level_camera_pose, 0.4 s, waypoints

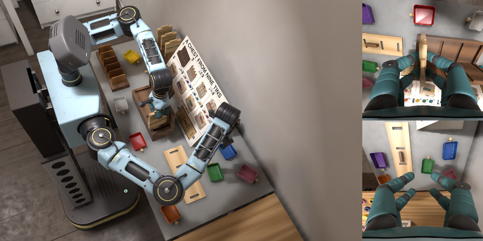R 223 1106 550, 0 100 0, 92 0 40, 29, tips 19 -22 131, 19 22 131, -19 22 131, -19 -22 131. L 0 1150 713, -2 100 -1, -50 0 86, 5, tips 19 11 130, 19 -10 131, -19 -10 131, -19 11 131. Base. Camera 1352, 7 86 51, 100 -8 0
R556777388500600500592500540029t500500500i500500500m500500500r500500500 L500787428498600499450500586005t500500500i500500500m500500500r500500500 B500500500

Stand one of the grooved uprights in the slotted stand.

R556776388501600501592499540030 L502791427499600498450501586000t500477488i500534477m500534477r500466478
